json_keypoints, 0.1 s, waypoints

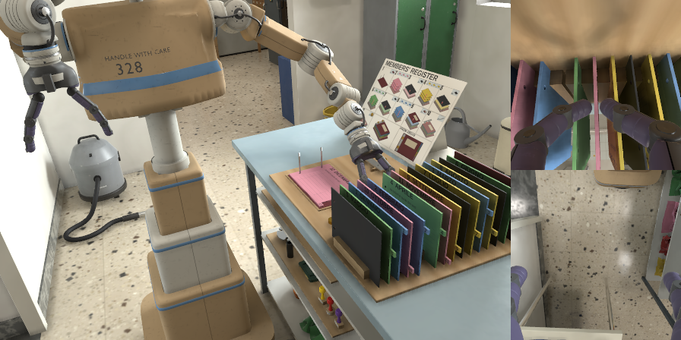R 470 -216 393, 0 0 -100, 0 100 0, 126, tips 0 -74 146, 0 74 147. L 505 499 86, 77 -1 -64, 1 100 0, 7, tips 0 12 146, 0 -11 146. Base. Camera 1331 -97 679, -85 25 -46, 33 94 -10
{"right": {"points": [470.0, -216.2, 513.1, 469.8, -289.5, 393.2, 469.8, -143.4, 392.9], "thumb": [0.0, -74.4, 146.1], "index": [0.0, 73.6, 146.7]}, "left": {"points": [412.9, 500.0, 162.9, 505.3, 512.6, 86.1, 504.9, 485.6, 86.1], "thumb": [0.0, 12.1, 145.8], "index": [0.0, -11.5, 146.4]}, "base": [0.0, 0.0, 0.000]}

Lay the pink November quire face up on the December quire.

{"right": {"points": [470.3, -216.4, 512.8, 470.2, -289.5, 392.8, 470.2, -143.4, 392.7]}, "left": {"points": [433.8, 499.0, 163.3, 526.1, 511.2, 86.4, 525.8, 484.9, 86.4], "thumb": [0.0, 11.8, 145.9], "index": [0.0, -11.6, 146.4]}, "base": [0.0, 0.1, 0.000]}
